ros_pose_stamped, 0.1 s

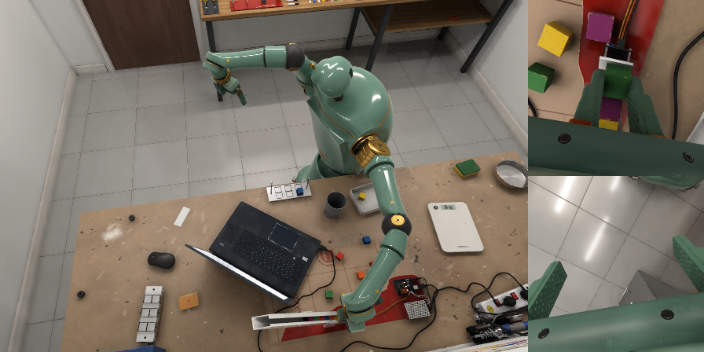R 505 -266 1023, -28 0 -96, -41 91 12, 110. L 499 681 823, -5 1 -100, 29 96 -1, 24. Base. Camera 839 718 2036, -23 -47 -85, -90 44 0
right_pose: {position: {x: 0.5053, y: -0.2658, z: 1.0226}, orientation: {x: 0.216, y: -0.966, z: -0.029, w: 0.140}}
right_gripper: {position: 0.1100}
left_pose: {position: {x: 0.4994, y: 0.6808, z: 0.8227}, orientation: {x: -0.147, y: -0.989, z: 0.000, w: 0.025}}
left_gripper: {position: 0.0238}
base: {forward: 0.0000, left: 0.0000, turn_left: 0.000}

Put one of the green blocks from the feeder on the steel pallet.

right_pose: {position: {x: 0.5058, y: -0.2657, z: 1.0226}, orientation: {x: 0.216, y: -0.966, z: -0.030, w: 0.140}}
left_pose: {position: {x: 0.4935, y: 0.6824, z: 0.8338}, orientation: {x: -0.147, y: -0.985, z: -0.014, w: 0.089}}
left_gripper: {position: 0.0000}
base: {forward: 0.0000, left: -0.0001, turn_left: 0.000}
